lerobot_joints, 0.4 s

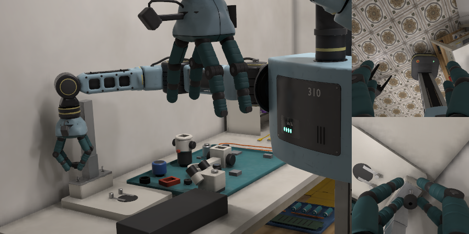R joints 91 80 -91 68 91 -90 17, 439 -590 128, 0 1 -100, 88 -48 -1, 19, tips 19 -18 131, 19 18 131, -19 18 131, -19 -19 132. L joints 133 34 -103 65 -62 115 -57, 495 237 430, 0 0 -100, 0 -100 0, 112, tips 19 66 131, 19 -66 131, -19 -66 131, -19 66 131. Torso joints 622. Base. Camera 887 901 567, -45 -87 -20, -88 47 -5
{"right_j1.pos": 90.7, "right_j2.pos": 80.2, "right_j3.pos": -90.9, "right_j4.pos": 68.3, "right_j5.pos": 90.8, "right_j6.pos": -90.0, "right_j7.pos": 16.6, "right_grip.pos": 17, "right_thumb_x.pos": 19.0, "right_thumb_y.pos": -17.6, "right_thumb_z.pos": 131.3, "right_index_x.pos": 18.6, "right_index_y.pos": 17.7, "right_index_z.pos": 131.0, "right_middle_x.pos": -18.6, "right_middle_y.pos": 18.2, "right_middle_z.pos": 131.3, "right_ring_x.pos": -18.6, "right_ring_y.pos": -18.7, "right_ring_z.pos": 131.5, "left_j1.pos": 132.6, "left_j2.pos": 33.9, "left_j3.pos": -102.5, "left_j4.pos": 65.0, "left_j5.pos": -62.3, "left_j6.pos": 115.2, "left_j7.pos": -56.5, "left_grip.pos": 100, "left_thumb_x.pos": 18.6, "left_thumb_y.pos": 66.1, "left_thumb_z.pos": 131.0, "left_index_x.pos": 18.6, "left_index_y.pos": -66.1, "left_index_z.pos": 131.0, "left_middle_x.pos": -18.6, "left_middle_y.pos": -66.1, "left_middle_z.pos": 131.0, "left_ring_x.pos": -18.6, "left_ring_y.pos": 66.1, "left_ring_z.pos": 131.0, "t1.pos": 621.8, "forward.pos": 0.0, "left.pos": 0.0, "turn_left.pos": 0.0}

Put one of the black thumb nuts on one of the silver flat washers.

{"right_j1.pos": 89.1, "right_j2.pos": 80.9, "right_j3.pos": -91.5, "right_j4.pos": 67.5, "right_j5.pos": 90.7, "right_j6.pos": -87.3, "right_j7.pos": 15.0, "right_grip.pos": 17, "right_thumb_x.pos": 18.7, "right_thumb_y.pos": -16.8, "right_thumb_z.pos": 131.0, "right_index_x.pos": 18.6, "right_index_y.pos": 17.2, "right_index_z.pos": 131.2, "right_middle_x.pos": -18.6, "right_middle_y.pos": 8.2, "right_middle_z.pos": 128.3, "right_ring_x.pos": -18.6, "right_ring_y.pos": -8.6, "right_ring_z.pos": 127.5, "left_j1.pos": 132.6, "left_j2.pos": 33.8, "left_j3.pos": -102.6, "left_j4.pos": 64.9, "left_j5.pos": -62.3, "left_j6.pos": 115.2, "left_j7.pos": -56.6, "left_grip.pos": 100, "left_thumb_x.pos": 18.6, "left_thumb_y.pos": 66.1, "left_thumb_z.pos": 131.0, "left_index_x.pos": 18.6, "left_index_y.pos": -66.1, "left_index_z.pos": 131.0, "left_middle_x.pos": -18.6, "left_middle_y.pos": -66.1, "left_middle_z.pos": 131.0, "left_ring_x.pos": -18.6, "left_ring_y.pos": 66.1, "left_ring_z.pos": 131.0, "t1.pos": 621.9, "forward.pos": 0.1, "left.pos": 0.0, "turn_left.pos": 0.0}
